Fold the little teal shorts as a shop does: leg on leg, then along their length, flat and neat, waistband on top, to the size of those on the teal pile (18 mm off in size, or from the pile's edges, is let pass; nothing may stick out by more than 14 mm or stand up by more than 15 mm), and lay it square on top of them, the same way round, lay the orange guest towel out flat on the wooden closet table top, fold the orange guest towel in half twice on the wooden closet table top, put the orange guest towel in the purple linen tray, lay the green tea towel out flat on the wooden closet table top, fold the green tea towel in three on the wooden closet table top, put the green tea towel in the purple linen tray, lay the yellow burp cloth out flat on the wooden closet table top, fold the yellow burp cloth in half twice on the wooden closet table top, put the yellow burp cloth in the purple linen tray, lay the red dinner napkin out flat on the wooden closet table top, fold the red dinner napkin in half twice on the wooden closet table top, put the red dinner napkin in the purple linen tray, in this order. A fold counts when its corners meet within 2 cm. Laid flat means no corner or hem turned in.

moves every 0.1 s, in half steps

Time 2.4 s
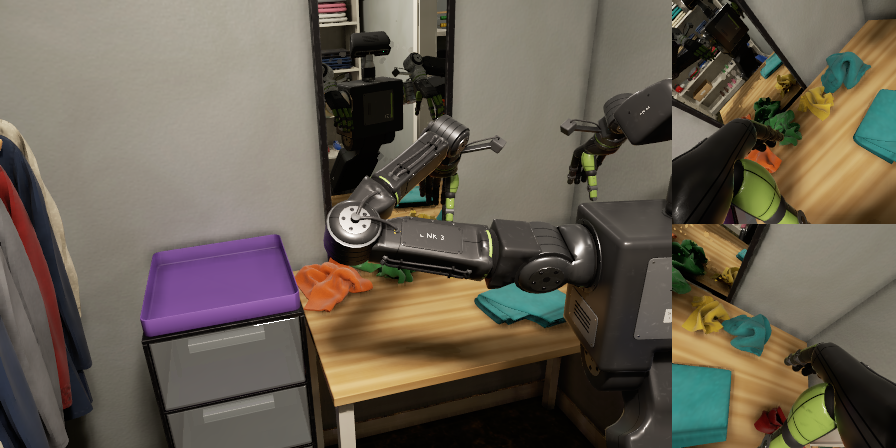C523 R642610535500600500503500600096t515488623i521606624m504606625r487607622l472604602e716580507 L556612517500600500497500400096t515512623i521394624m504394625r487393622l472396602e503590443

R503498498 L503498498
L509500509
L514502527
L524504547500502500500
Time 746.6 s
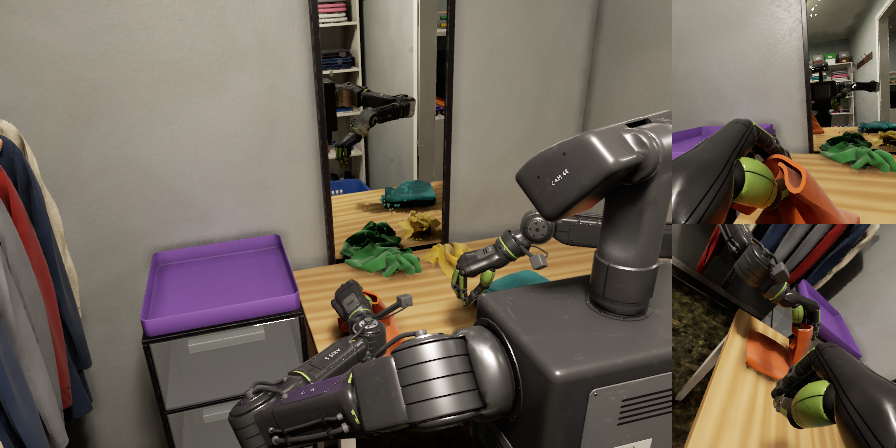C523 R565658494483598510402483504000t514543623i521551626m504549624r487551622l472553609e667615461 L507664511521555581556561444003t515462624i521444625m504443625r487448622l473446609e464648398

L501516474510496490500t501495499i499504499m500502500
L501512482507496492500t501496499i500504499
L500504490
L499500496502500499500t501496499r500501500
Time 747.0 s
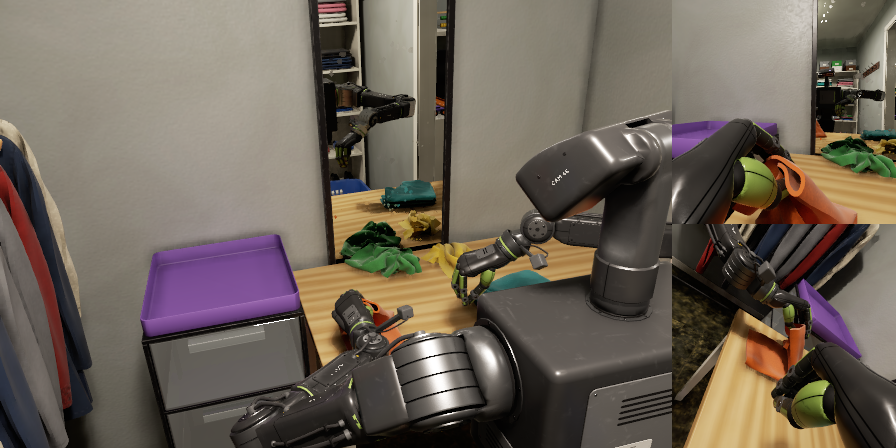C523 R566658494483598510402483504000t514543623i521551626m504549624r487551622l472553609e667615461 L507667508522551583560561448004t514462624i521444625m504443625r487449622l473447609e465652394

Lt501497499i500503499
L502498499t501498500
Lt501499500i500502500
Lm500501500
Ll499501500
Lr500501500
hold
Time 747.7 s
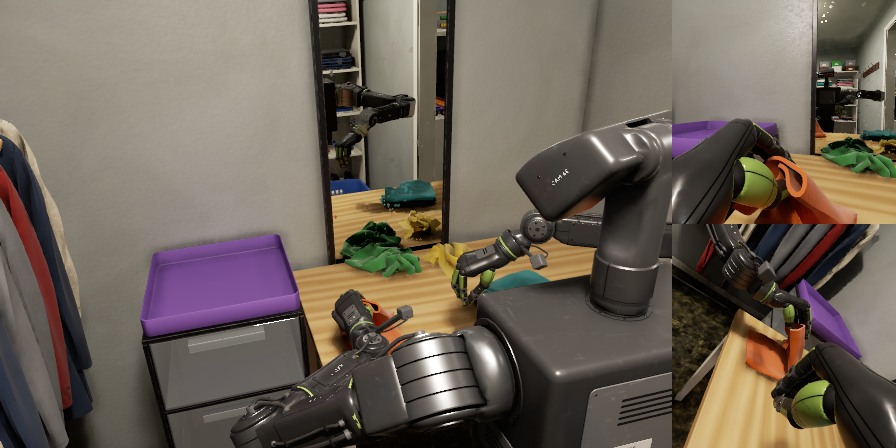C523 R565658494483598510402483504000t514543623i521551626m504549624r487551622l472553609e667615461 L507667508522551583560561448004t515463624i522444626m504444626r487450622l472448609e465652394

Ll500501500
hold
hold
R497502500500498503500 L504502495498500504500
R491508501496494505500 L505508489497500510500
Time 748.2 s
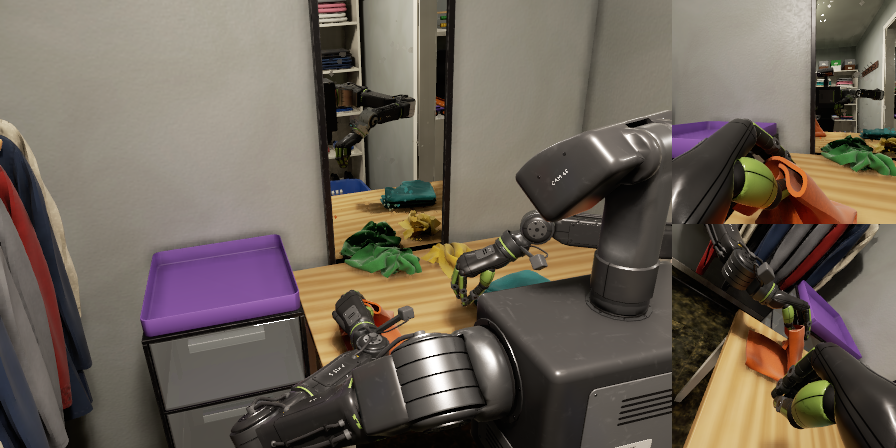C523 R565658494482598509402482503000t514543623i521551626m504549624r487551622l472553609e667616461 L508667507521552583558561447004t515463624i522444626m504444626r487450622l472449609e465652394

R484516502494490509500 L509514486496500515500
R480520503494488512500 L513516483497500520500
R478522504492488513500 L515516484497500522500
R479520505492488513500 L517516485495500521500
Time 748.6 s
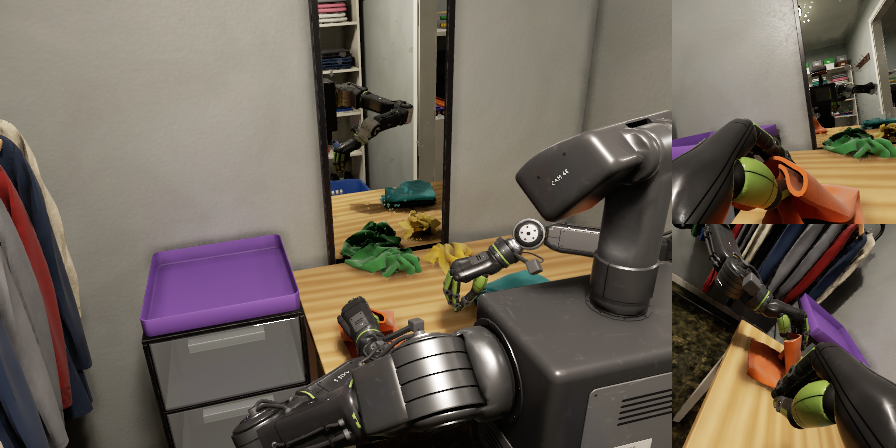C523 R560663495473596502404473496000t514543623i521551626m504549624r487551622l472553609e663622462 L510671504513557581549568445005t515463624i522444626m504444626r487450622l472449609e466653394

R481520504494490512500 L515516487495500521500
R481520504495490511500 L512514486495500521500e503498508
R481520504496492508500 L515514487495500521500
R481522504498492507500 L513512488495500521500
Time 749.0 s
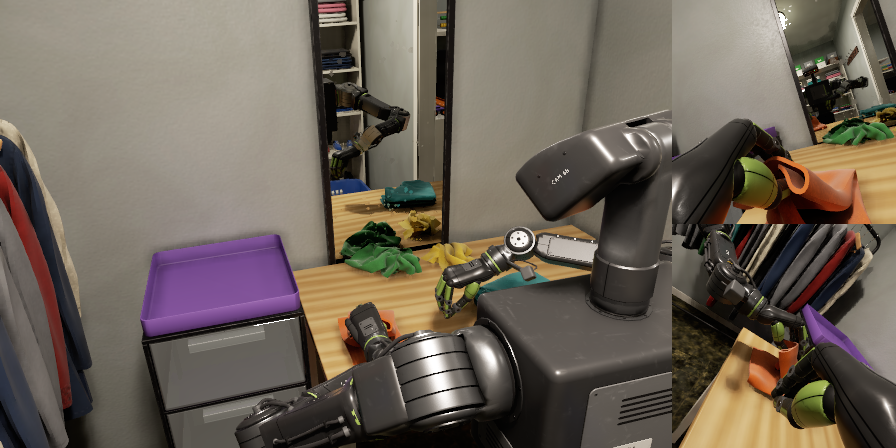C523 R556668496467594496406466490000t514543623i521551626m504549624r487551622l472553609e657629462 L512675502504561579538572443005t515464624i522444626m504444626r487450622l472449609e467653395

R482520503500492507500 L515512487494500519500
R483520500500494507500 L516510488494500519500
R484518502500494507500 L516510488494500519500
R485516503500494507500 L516510488495502521500
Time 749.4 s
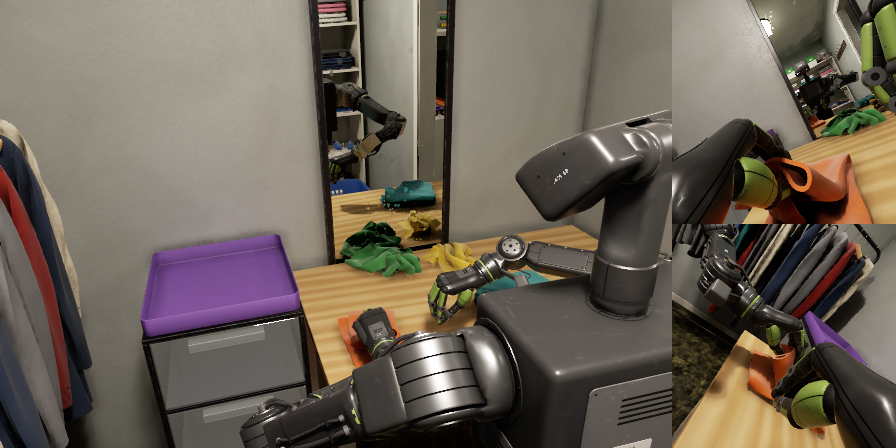C523 R552672497462592494409461485000t514543623i521551626m504549624r487551622l472553609e652634462 L515678499495564577528575439005t516464624i522444626m504444626r487450622l472449609e468654396

R487516502499494506500 L513510488494502519500
R487514502499496506500 L512508489495500516500
R487510502500496503500 L512508489496500515500
R488510501500498503500 L512508489496500515500e505500511
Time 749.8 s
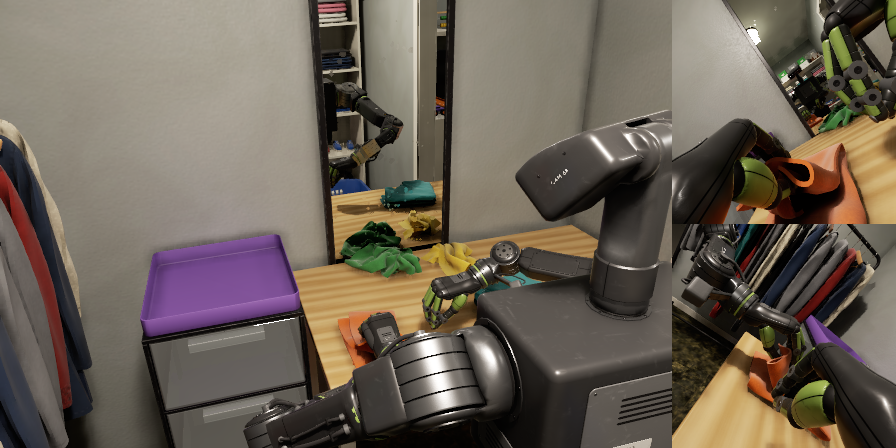C523 R548676498459591492411458483000t514543623i521551626m504549624r487551622l472553609e646638462 L517681497486566574517575436005t516464624i522444626m504444626r487450622l472449609e469655397

R488508501500498503500 L512506489495500514500
R488510501501498502500 L510504490495500514500
R488506501501498502500 L509506491495500514500
R490504497500498503500 L510506493497500512500
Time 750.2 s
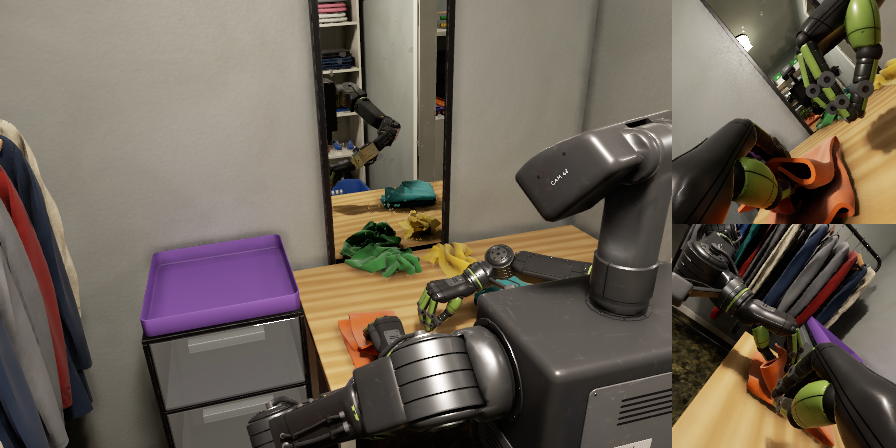C523 R546678498458590491412457481000t514543623i521551626m504549624r487551622l472553609e644639462 L519682495480567572510574434005t516464624i522444626m504444626r487450622l472449609e470655398

R494502499 L508504494498500511500
R496502498 L505502494499500508500
R499500498500498500500
hold
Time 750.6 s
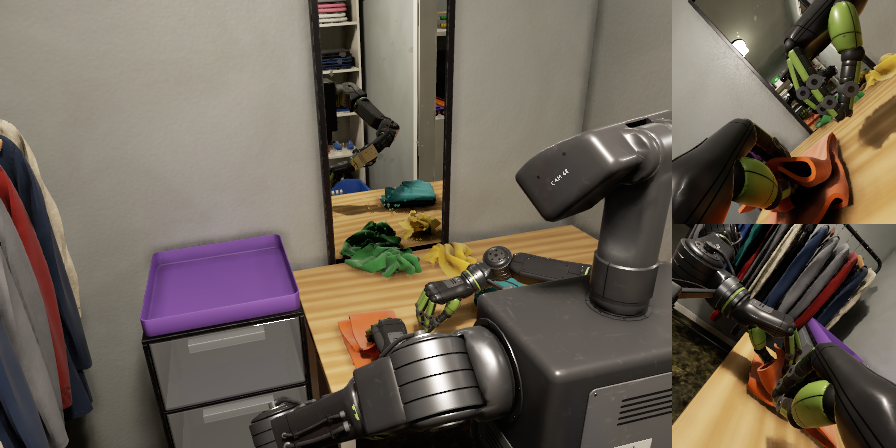C523 R545678498457590490412456481000t514543623i521551626m504549624r487551622l472553609e642640462 L520683494477566571507574433005t516464624i522444626m504444626r487450622l472449609e471656398

L502498499
R500498497
R499498498
R492498506501506502500
R483498515504510502500
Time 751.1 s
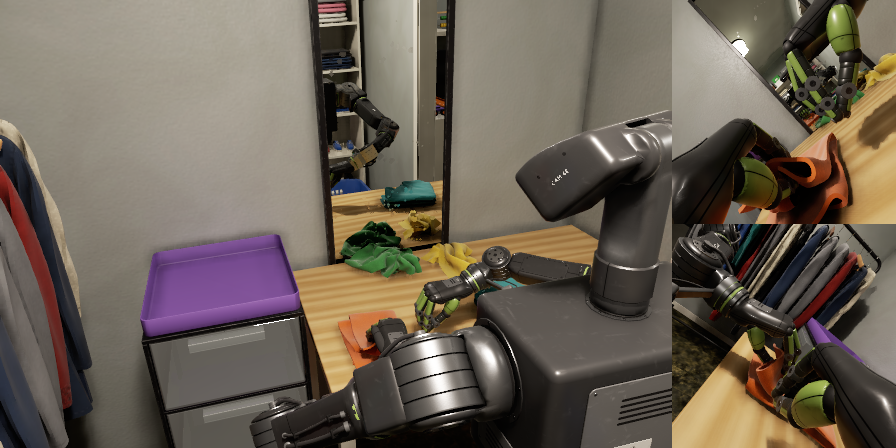C523 R544678499457590491412456482000t514543623i521551626m504549624r487551622l472553609e641640462 L520683494477566571507574433005t516464624i522444626m504444626r487450622l472449609e471656398

R474500522504516502500e484496505
R464500526507520502500
R463502527507522502500
R463504524507522502500
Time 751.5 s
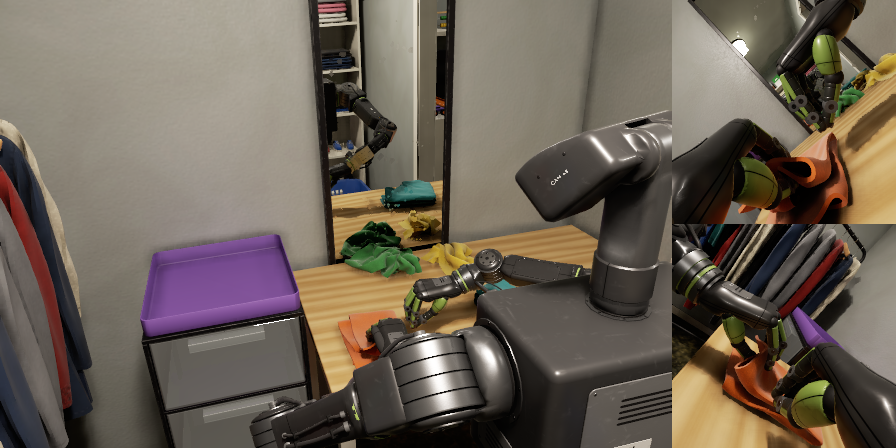C523 R537679505455589500411455492000t514543623i521551626m504549624r487551622l472553609e637639462 L520683494477566571507574433005t516464624i522444626m504444626r487450622l472449609e471656398

R465506520508522504500
R470508517508522504500
R474510512505518504500
R476514508504516502500
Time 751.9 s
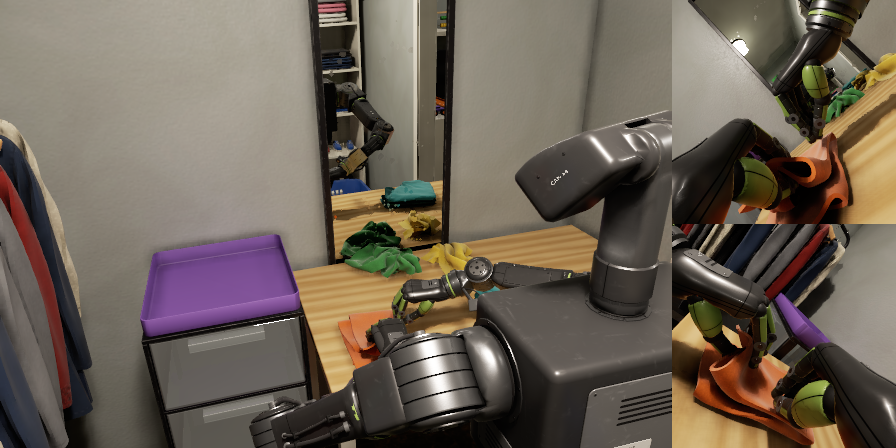C523 R530681509454588511412453504000t514543623i521551626m504549624r487551622l472553609e634641462 L520683494477566571507574433005t516464624i522444626m504444626r487450622l472449609e471656398

R478522507504512499500
R479528505504510499500
R482530506503508500500
R484528502503508500500
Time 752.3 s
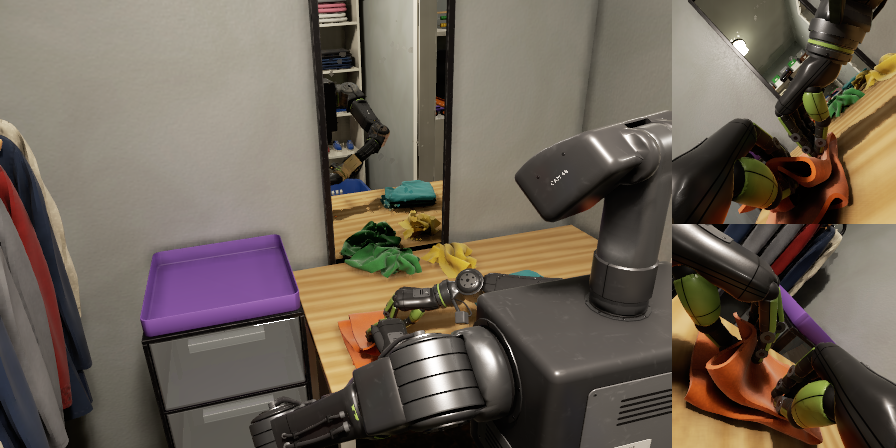C523 R525687511455588517412453509000t514543623i521551626m504549624r487551622l472553609e629643461 L520683494477566571507574433005t516464624i522444626m504444626r487450622l472449609e471656398

R490518500503506500500i499488495m500496498r500496500l500496500
R496510495503504500500 L502498496
R503504490e505494504 L505498489
R503504483e511490505 L505498484
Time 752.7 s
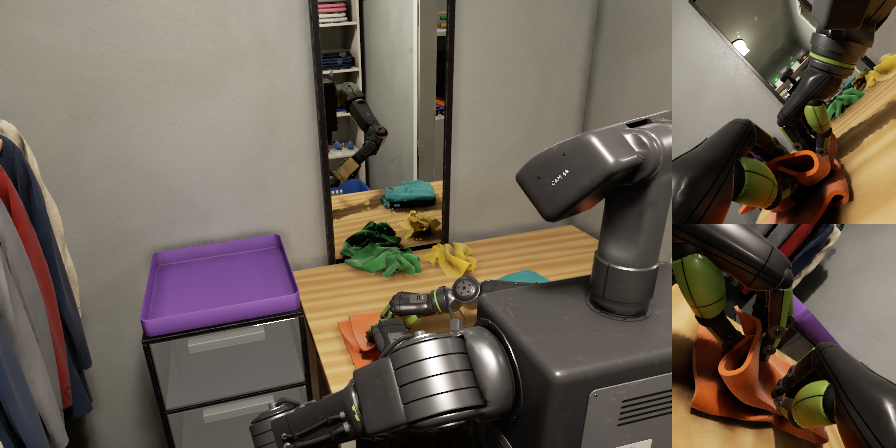C523 R523689511455587520413453512000t514544623i521550625m504549624r487547622l472549609e628644460 L520683494477566571507574433005t516464624i522444626m504444626r487450622l472449609e471656398

R502502476e515492504 L505498476
R505502469e518494504 L506498471
R506502468e519490506 L508498470
R506502468e519486506 L507496472
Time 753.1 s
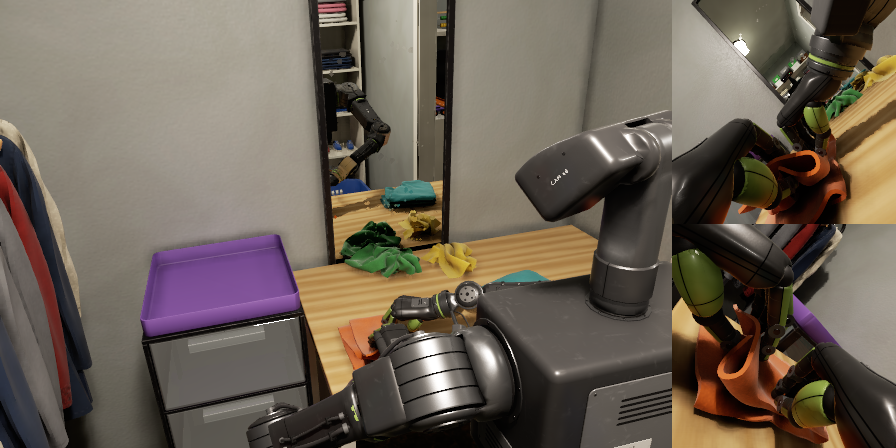C523 R524689506455587520413452511000t513545623i521550625m503549625r487547622l472549609e631641462 L521683488477566571507574433005t516464624i522444626m504444626r487450622l472449609e470657396

R509502471e516486505 L505498476
R511502477e515488504 L503498480
R511500485e512492503 L503496488499500498500
R515494489e515492504 L504494495496500498500
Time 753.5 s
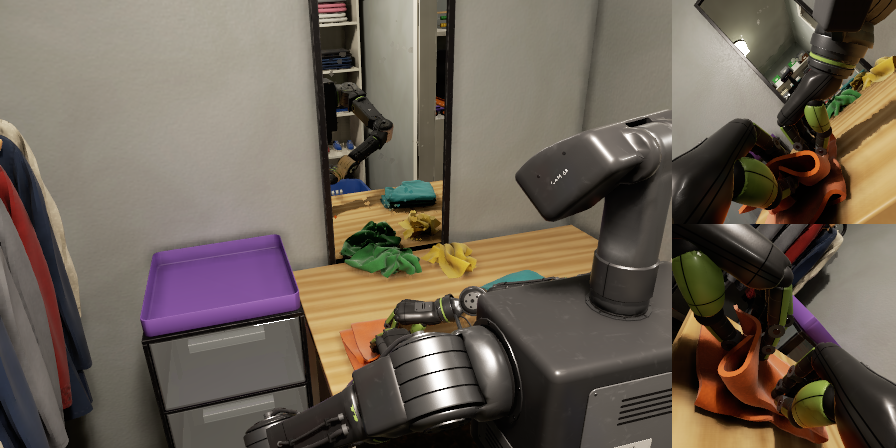C523 R525689502455587520413452511000t513545623i521550625m503549625r487547622l472549609e635638463 L522683484477567571507574433005t516464624i522444626m504444626r487450622l472449609e469657394

R520482493e520480507 L500484503495500496500
R522468496e523468511 L499476508496500495500
R526456498e527458513 L498470511496500495500
R528450497e530456510 L497466512494498495500
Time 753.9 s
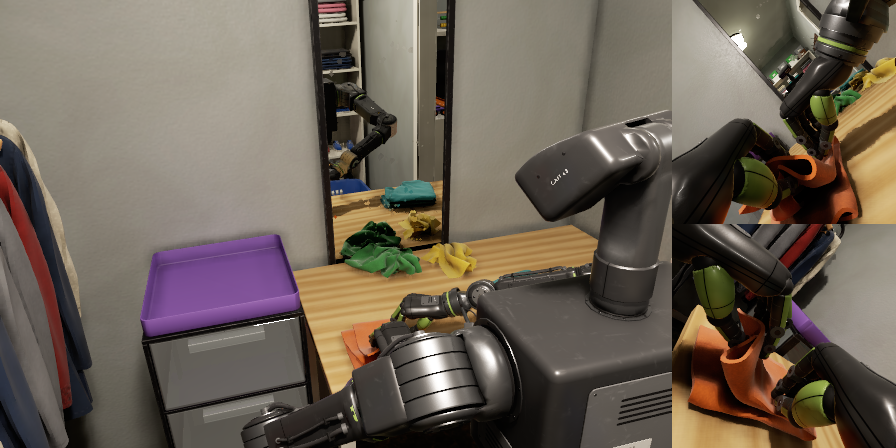C523 R529684501455587520413453512000t514545623i521550625m503549625r487547622l472549609e640631465 L521679486480570569510571431005t516464624i522444626m504444626r487450622l472449609e468655395

R528452497500498497500e529466506 L496464515492498493500
R528460497498496494500 L497464517491500494500
R530464498496494491500i499489496m501497498r500502500l500501500 L495464521486500495500
R533464498495494489500i499491496r500504500l500504500 L496462525482500493500
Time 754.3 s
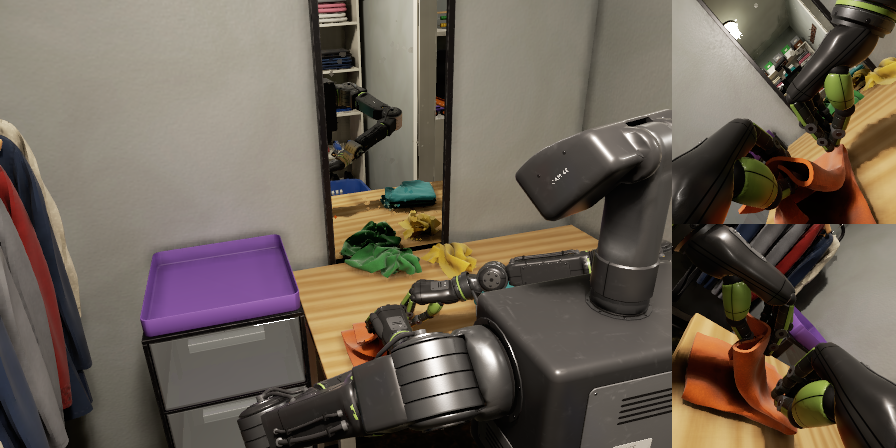C523 R536675502458589518411456510000t514545623i521550626m504549625r487547622l473549609e646625466 L520672490482575563513565425005t516464624i522444626m504444626r487450622l472449609e467651399

R538464497495492489500 L497462530481500494500
R540466498495490489500 L494462532481498494500
R542468497493490488500 L490460534481498494500e500464540
R543468498493492488500 L488458538481500494500e500460540
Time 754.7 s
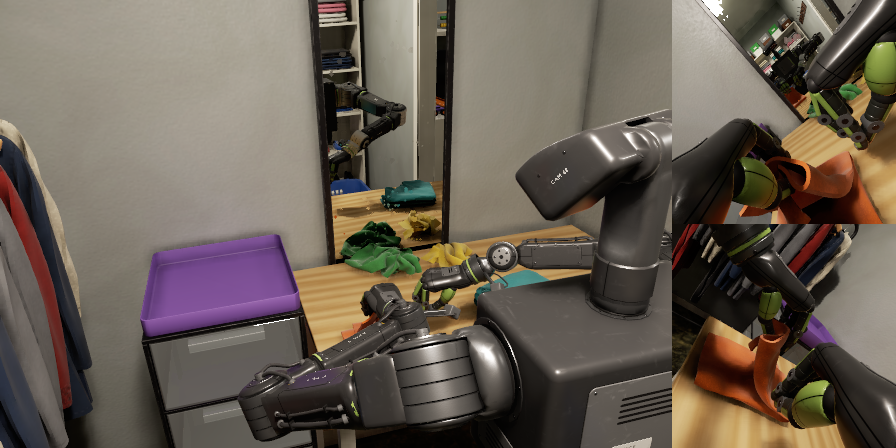C523 R544669501465593511407465506000t513544623i521548625m504550624r487551622l473553609e651621466 L519665497486585551517553417005t515464625i521445626m504444626r487450622l472449609e467644406

R545470497493492488500 L489456543484500495500e504462539
R548474497493492488500 L490456544484500495500
R548472497495492489500 L491454549481500494500
R552472497495492489500 L491452551481500494500
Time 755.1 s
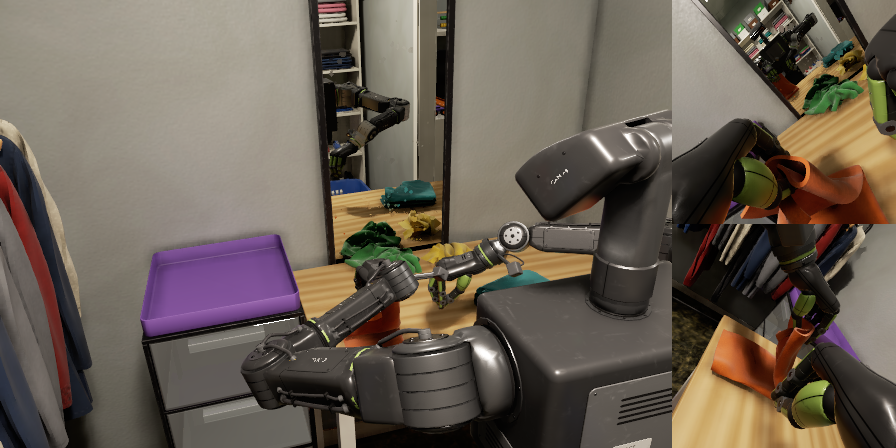C523 R554663501473596505404473502000t513544623i521548625m504550624r487551622l473553609e657617465 L516656506489591539519541411005t515464625i521445626m504444626r487450622l472449609e469636415

R555472497495492489500e524476495 L490450554482500493500
R556474499493492488500 L487450554484498495500
R546480499495492489500 L490456544486500495500
R533486498497494492500 L492466533490500497500
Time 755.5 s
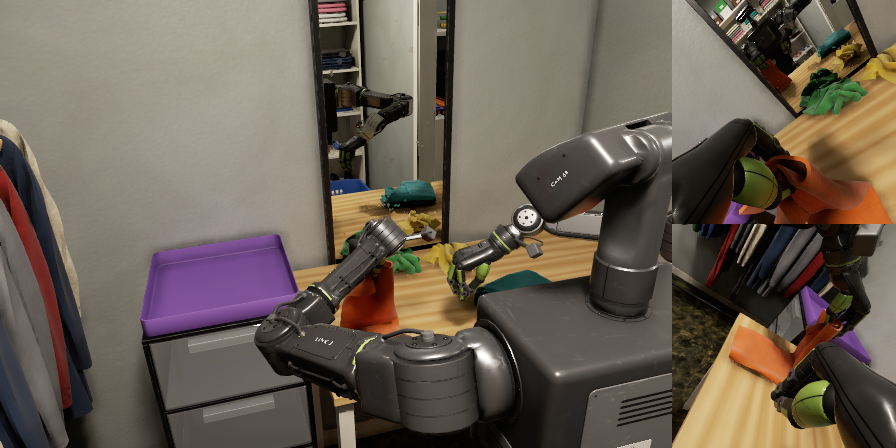C523 R566658501481598500402481497000t513544623i521548625m504550624r487551622l473553609e662613464 L514647517494596527520528406005t515464625i521445626m504444626r487450622l472449609e474628425

R518492497 L496482518
hold
hold
hold
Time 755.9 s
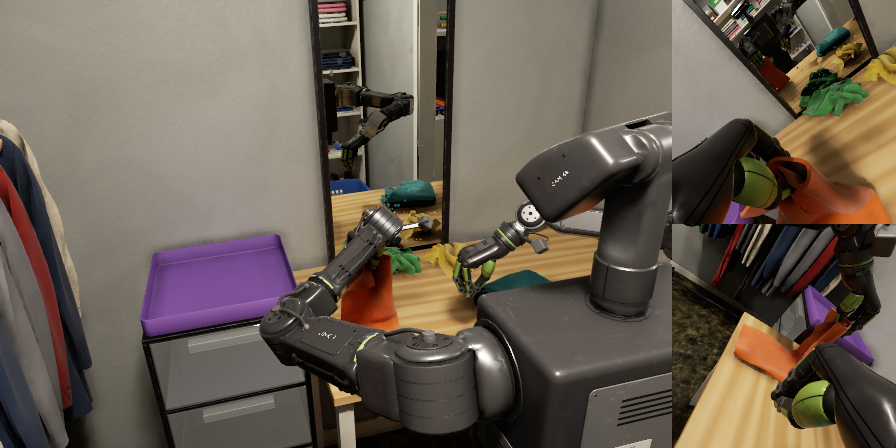C523 R568658500482598499402482496000t513544623i521548625m504550624r487551622l473553609e663612463 L514645520494597525521526406005t515464625i521445626m504444626r487450622l472449609e475627426

hold
hold
L499498498
L498498497
hold
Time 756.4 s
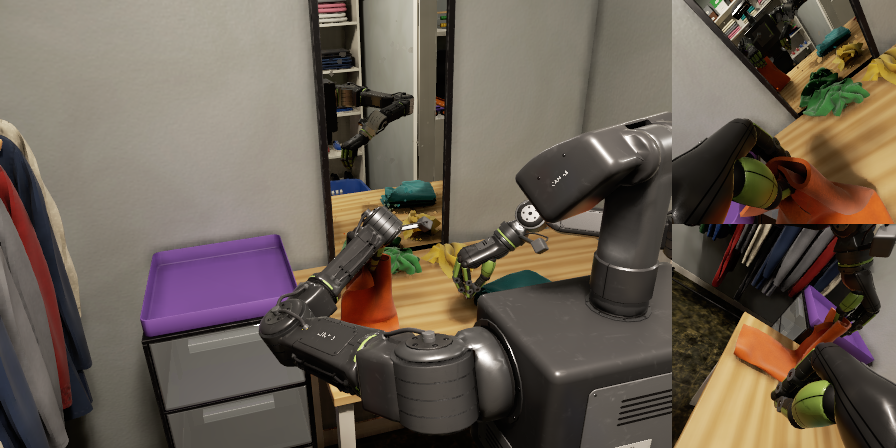C523 R568658501483598499402483496000t513544623i521548625m504550624r487551622l473553609e663612463 L513645520494596526521526406005t515464625i521445626m504444626r487450622l472449609e475627426

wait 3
L500498497
L502498496 B501501500
L504498495 B502501500
L504498492e500494500 B503502500
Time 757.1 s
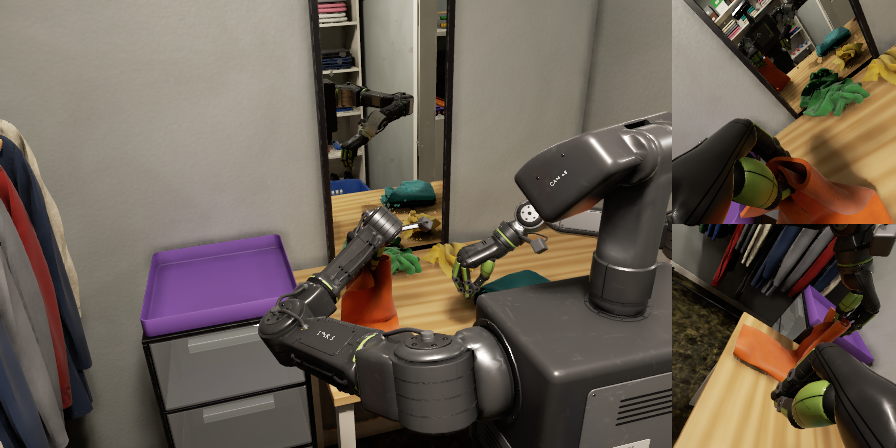C523 R568658501483598499402482496000t513544623i521548625m504550624r487551622l473553609e662612464 L513645520494596526521526406005t515464625i521445626m504444626r487450622l472449609e475627427

L507498490 B504502500
L507496490 B506503500
R500498497 L508500487499500498500 B507504500
L509498486 B507504500
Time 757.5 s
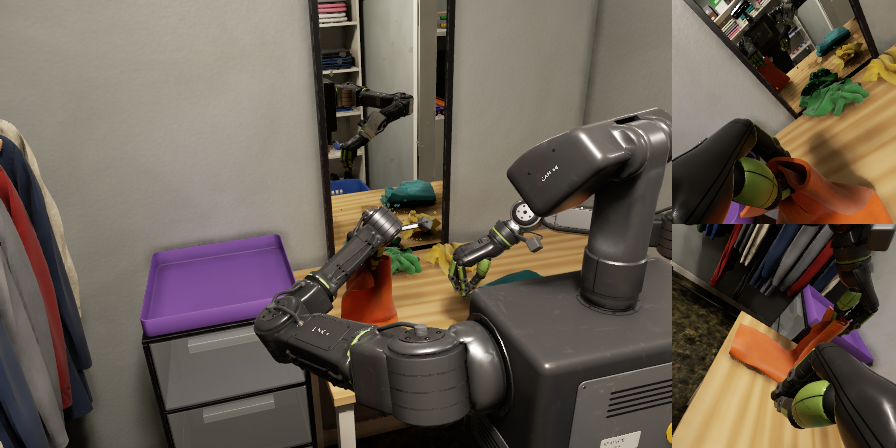C523 R566658503482598499402482496000t513544623i521548625m504550624r487551622l473553609e661612466 L513645520494597525521526406005t515464625i521445626m504444626r487450622l472449609e473626428

L513498483 B508504500
L516496481 B509505500
L516498481 B510506500
L516498481 B510506500
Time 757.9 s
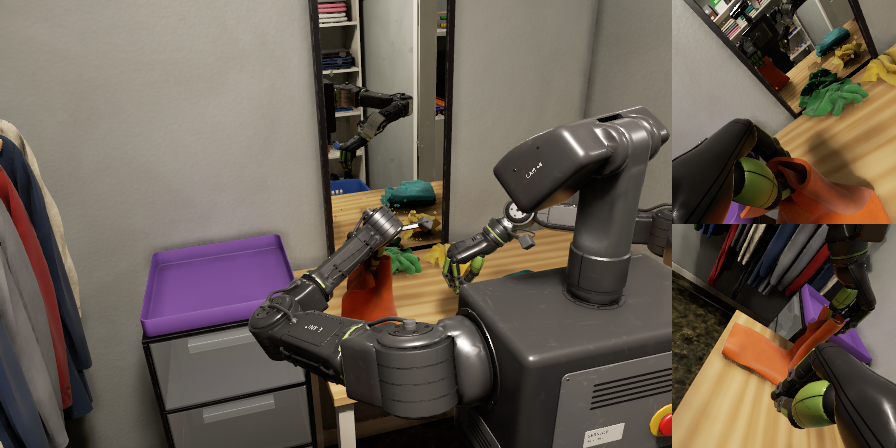C523 R563658506482598499402482496000t513544623i521548625m504550624r487551622l473553609e658612469 L514645520494597525521526406005t515464625i521445626m504444626r487450622l472449609e470627431

L515498479 B511506500
L519496479 B512506500
L519498476 B513507500
L522498476 B513508500
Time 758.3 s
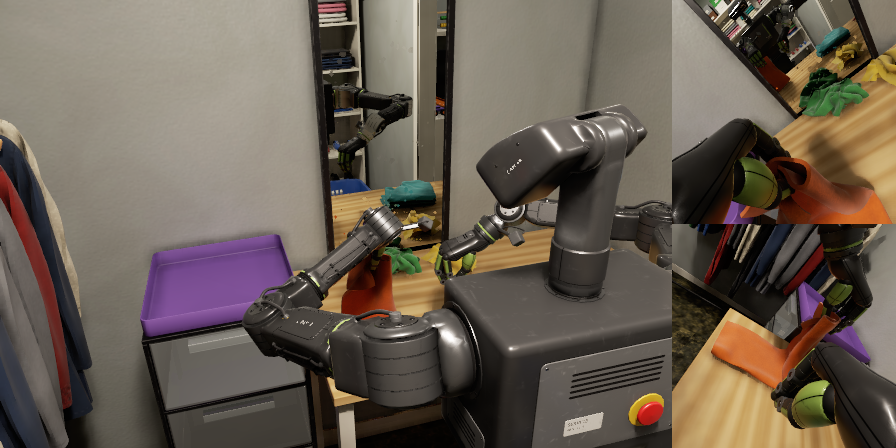C523 R558658512482598499402482496000t513544623i521548625m504550624r487551622l473553609e653612474 L514645520494597525521526406005t515464625i521445626m504444626r487450622l472449609e465628437

L521498475 B513508500
L520498473 B514508500
L522498472 B514508500
L523498473 B515508500
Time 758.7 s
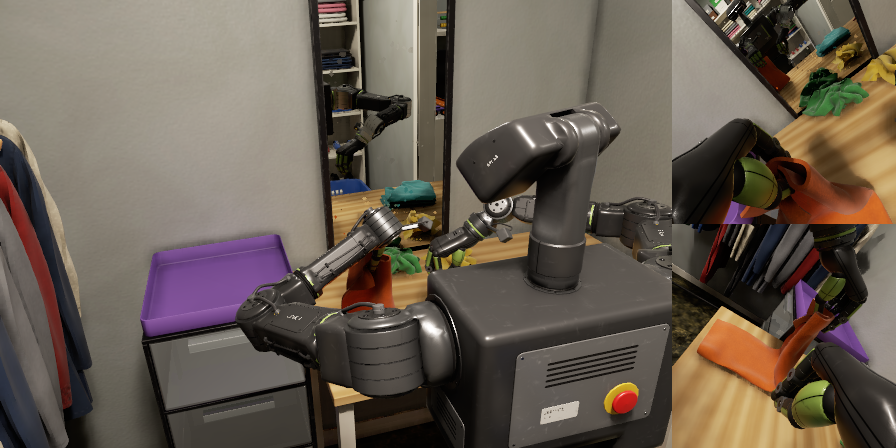C523 R554658517483598499402483496000t513544623i521548625m504550624r487551622l473553609e648612479 L514645520494597526521526406005t515464625i521445626m504444626r487450622l472449609e461629442

L523498473e504496505 B515508500
L523498473 B515508500
L523498473 B515508501
L523496471 B515509501
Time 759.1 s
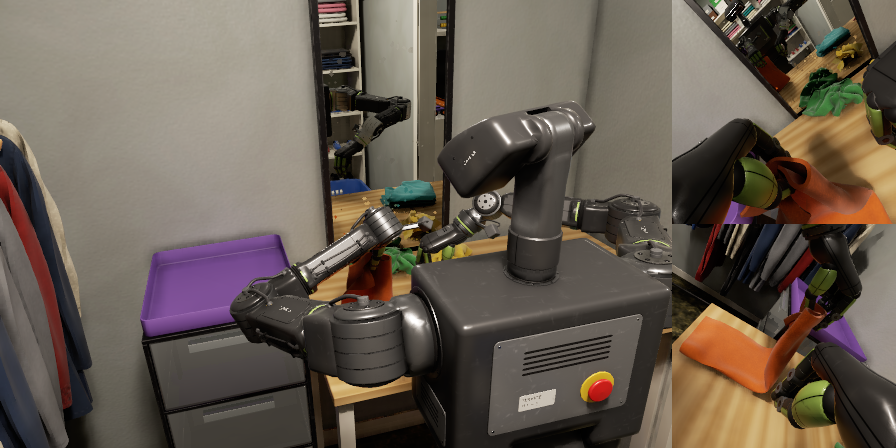C523 R549658522482598499402482496000t513544623i521548625m504550624r487551622l473553609e644612484 L514645520494597525521526406005t515464625i521445626m504444626r487450622l472449609e458629447

L523498471 B515509500
L523498473 B515508500
L523498473 B515508500
L523498473 B514508500
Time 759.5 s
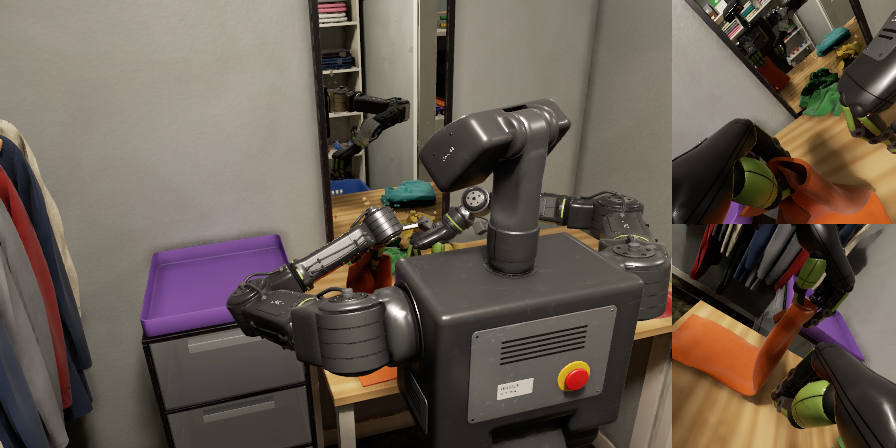C523 R544658527482598499402482496000t513544623i521548625m504550624r487551622l473553609e639612489 L514645520494597525521526406005t515464625i521445626m504444626r487450622l472449609e456630453

L521498475 B514508500
L521498475 B514508500
L521498475 B513507500
L518498477 B512507500
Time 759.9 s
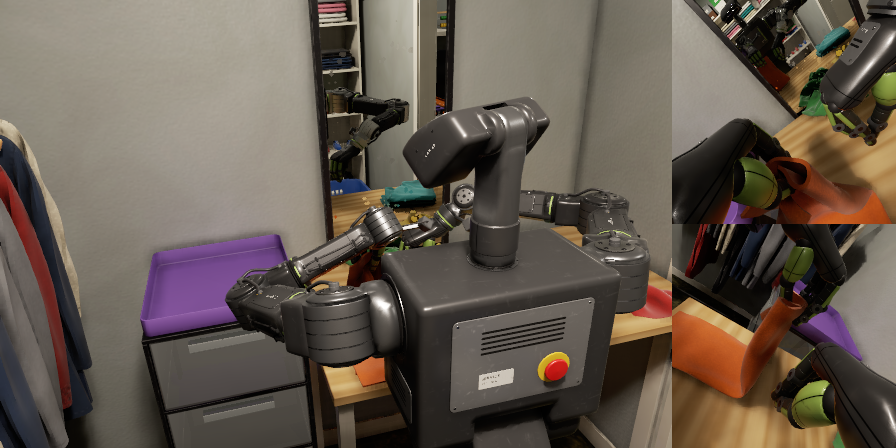C523 R540658532483598499402483496000t513544623i521548625m504550624r487551622l473553609e635612494 L514645520494597525521526406005t515464625i521445626m504444626r487450622l472449609e454631460

L518496477 B512507500
L518496477 B512506500
L516498481 B511506500
L514498482 B510506500
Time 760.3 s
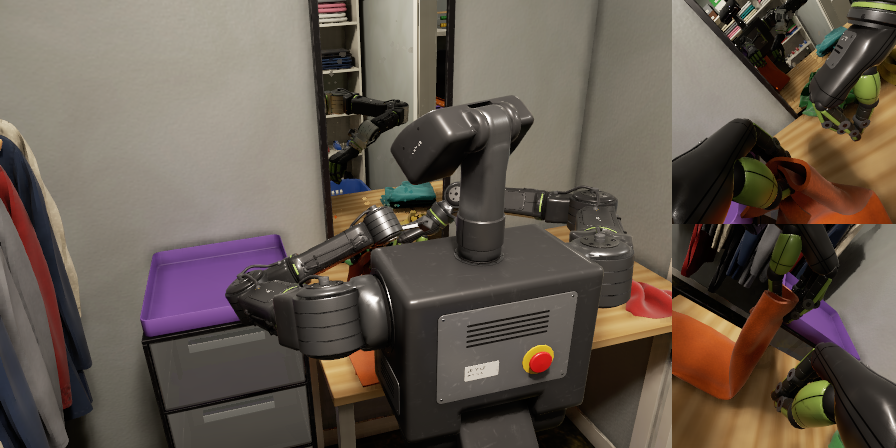C523 R536658536482598499402482496000t513544623i521548625m504550624r487551622l473553609e631612499 L514645520494597525521526406005t515464625i521445626m504444626r487450622l472449609e452632465

L514498482 B509505500
L511498482e506496505 B508504500
L511498485 B507504500
L511496487 B506504500
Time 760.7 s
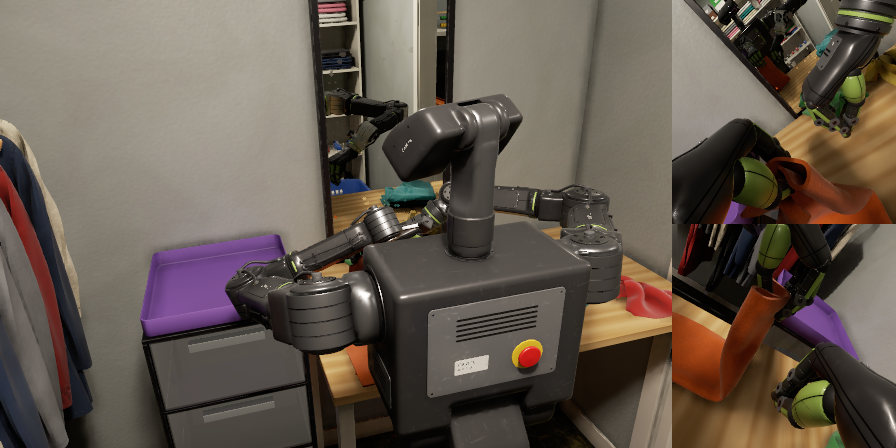C523 R534658539482598499402482496000t513544623i521548625m504550624r487551622l473553609e628612502 L514645520494597525521526406005t515464625i521445626m504444626r487450622l472449609e451632470

L507498490 B505503500
L506498491 B505502500
L506498491 B504502500
hold
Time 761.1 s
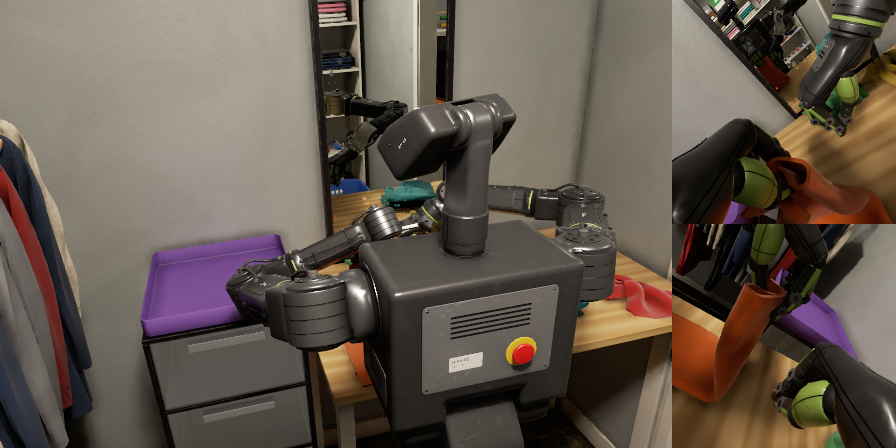C523 R532658541482598499402482496000t513544623i521548625m504550624r487551622l473553609e627612503 L514645520494597525521526406005t515464625i521445626m504444626r487450622l472449609e451632472

B501501500
L501496494
hold
L499498498
hold
